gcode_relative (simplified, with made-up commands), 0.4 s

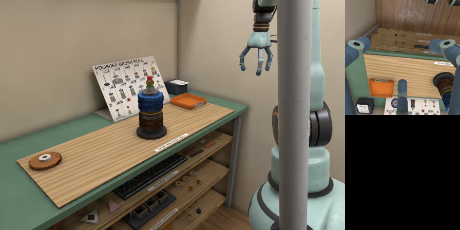R 239 -318 303, -1 -1 -100, 42 91 -1, 93, tips 0 -59 147, 45 26 147, -45 26 147. Base. Camera -182 671 535, 61 -68 -40, -75 -67 0

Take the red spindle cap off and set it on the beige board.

G91 G1 X69.9 Y65.2 Z12.0 A-0.2 B0.0 C-13.9 S60.7
M100 (thumb) 0.0 10.3 0.0
M100 (index) -12.6 -7.4 0.0
M100 (middle) 13.1 -7.2 0.0
